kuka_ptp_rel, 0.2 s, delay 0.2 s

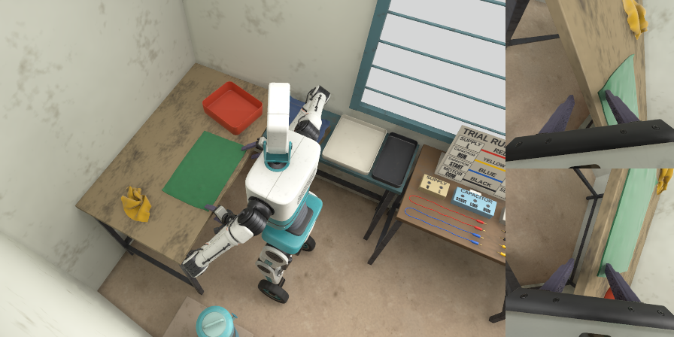R joints 39 74 -103 122 -35 -41 17, 393 -273 783, 74 21 -64, 61 17 77, 76. L joints 44 48 -112 125 -25 -73 12, 372 142 782, 75 -16 -64, 63 -14 77, 76. Torso joints 406. Base. Camera -298 722 2596, 29 -43 -85, -86 -50 -4

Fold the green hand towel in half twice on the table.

R: PTP_REL {A1 -0.83, A2 0.94, A3 -0.31, A4 1.37, A5 -1.23, A6 -0.82, A7 0.38}
R: GRIP(76.0)
L: PTP_REL {A1 0.55, A2 0.00, A3 -1.70, A4 1.20, A5 -0.67, A6 -1.48, A7 0.69}
L: GRIP(76.1)
SET_torso({t1 -3.0})
